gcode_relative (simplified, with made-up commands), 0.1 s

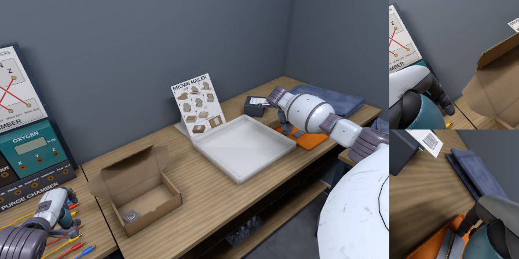R 796 -765 24, -25 -10 -96, 37 -93 0, 56, tips 21 6 154, 21 110 155, 8 55 79. L 800 278 186, 37 -25 -89, -87 24 -43, 30, tips 21 -23 153, 22 -93 154, 9 -54 93. Base. Camera 151 202 808, 70 -42 -57, -57 -82 -9

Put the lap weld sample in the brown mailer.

T1 G91 G1 X0.3 Y-0.2 Z5.1 A0.0 B0.0 C0.0 S41.3
T2 G91 G1 X0.0 Y0.0 Z0.0 A0.0 B0.0 C0.0 S30.2
